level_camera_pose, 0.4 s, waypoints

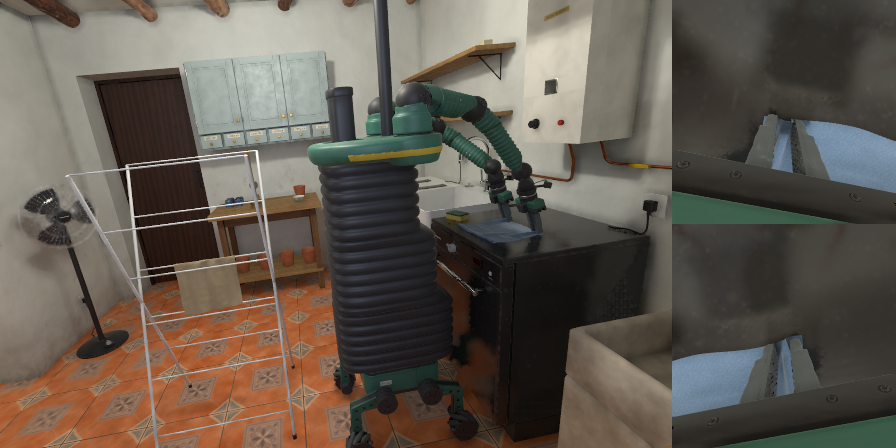R 780 474 1283, 31 95 4, 14 0 -99, 17. L 754 474 1472, 31 95 5, 14 0 -99, 19. Base. Camera 1340, -3 27 96, 99 10 0
R695618571531595504514500401017 L689618618531595505514500401019 B500500500

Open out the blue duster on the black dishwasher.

R696619573531595504514500401004 L690619617531595504514500401005
